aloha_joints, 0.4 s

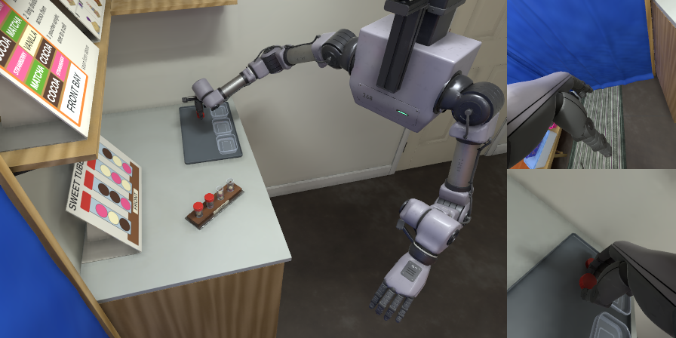R joints -17 63 72 33 -77 114, 238 -793 46, 0 0 -100, -50 -87 0, 26, tips 15 26 124, 22 68 125, 5 67 125, -12 41 56, -28 40 52. L joints 4 14 127 11 -93 8, 457 313 154, 0 0 -100, -100 0 0, 96, tips 15 12 123, 26 -105 124, 5 -106 125, -16 -106 122, -40 -102 103. Torso joints 619. Base. Camera 1023 394 1040, -50 -52 -70, -72 69 0
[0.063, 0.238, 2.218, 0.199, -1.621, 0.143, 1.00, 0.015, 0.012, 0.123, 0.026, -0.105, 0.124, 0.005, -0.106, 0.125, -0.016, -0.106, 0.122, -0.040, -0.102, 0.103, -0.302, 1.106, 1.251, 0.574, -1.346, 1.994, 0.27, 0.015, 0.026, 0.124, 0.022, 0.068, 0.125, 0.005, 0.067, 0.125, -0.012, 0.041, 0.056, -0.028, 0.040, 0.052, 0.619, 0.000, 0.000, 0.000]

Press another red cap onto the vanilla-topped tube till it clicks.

[0.063, 0.237, 2.218, 0.198, -1.621, 0.142, 1.00, 0.015, 0.012, 0.123, 0.026, -0.105, 0.124, 0.005, -0.106, 0.125, -0.016, -0.106, 0.122, -0.040, -0.102, 0.103, -0.311, 1.115, 1.262, 0.584, -1.350, 2.001, 0.12, 0.018, 0.050, 0.117, 0.021, 0.055, 0.122, 0.005, 0.057, 0.121, -0.012, 0.043, 0.056, -0.027, 0.040, 0.051, 0.619, 0.000, 0.000, 0.000]
